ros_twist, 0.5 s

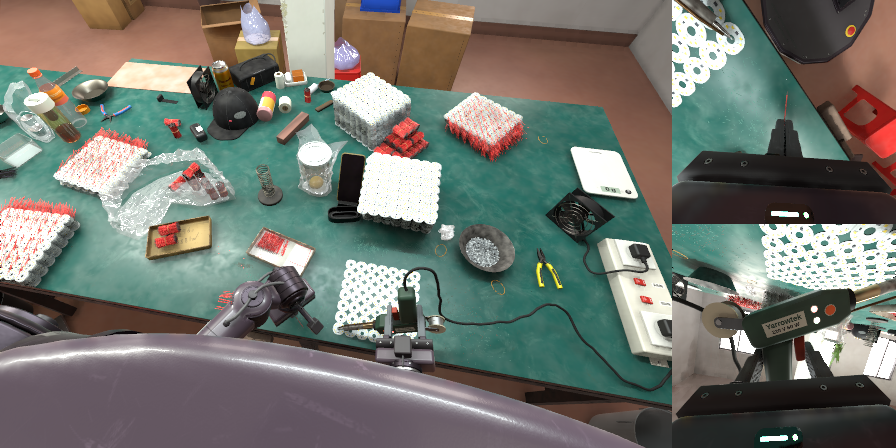R 338 -96 893, 97 5 -23, -12 95 -30, 54. L 312 170 783, 2 8 -100, -78 63 3, 0. Base. Head 12 58. Camera 120 14 1567, 52 11 -85, 21 -98 0

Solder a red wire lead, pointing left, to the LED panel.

right_twist: {linear: {x: 0.000, y: 0.000, z: 0.000}, angular: {x: 0.00, y: 0.00, z: 0.00}}
right_gripper: {position: 0.044}
left_twist: {linear: {x: -0.009, y: -0.052, z: 0.004}, angular: {x: 0.06, y: -0.06, z: 0.71}}
left_gripper: {position: 0.000}
cmd_vel: {linear: {x: 0.000, y: 0.000}, angular: {z: 0.000}}
head: {pan: 0.00, tilt: 0.00}
